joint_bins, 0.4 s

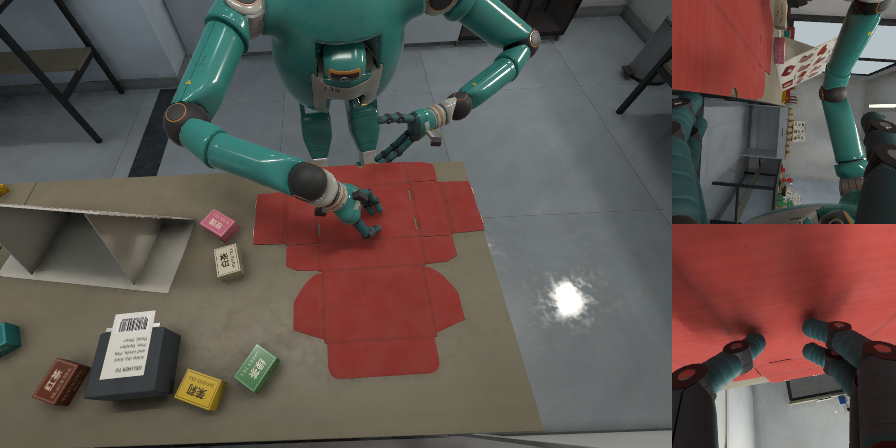R joints 88 49 -61 88 -79 62 58, 542 -8 823, -5 60 -80, -98 11 14, 30, tips 0 -24 145, 12 23 146, -12 23 147. L joints 20 64 -31 135 -49 14 -87, 342 54 865, 30 -95 -7, 2 -6 100, 126, tips 0 75 146, 12 -74 147, -12 -74 147. Torso joints 399. Base. Camera 938 -141 1491, -51 5 -86, 16 99 -4

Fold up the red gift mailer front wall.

128 128 128 128 128 127 130 62 128 128 128 128 128 128 128 128 128 131 132 128 130 129 125 132 255 128 128 128 128 128 128 128 128 128 128 128 128 128
